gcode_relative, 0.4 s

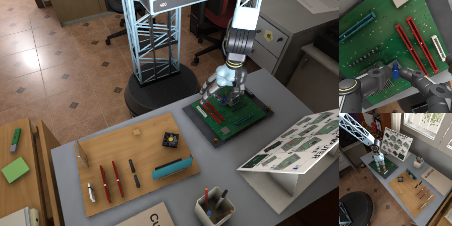R 674 -14 820, 1 0 -100, -50 -87 0, 10, tips 0 -18 175, 30 95 176, 0 16 177, -30 95 176. Camera 1147 -508 1552, -55 27 -79, 45 89 -1

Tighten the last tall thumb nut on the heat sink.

G91 G1 X-0.5 Y-0.2 Z-0.2 A0.0 B0.1 C-25.9 S0.0
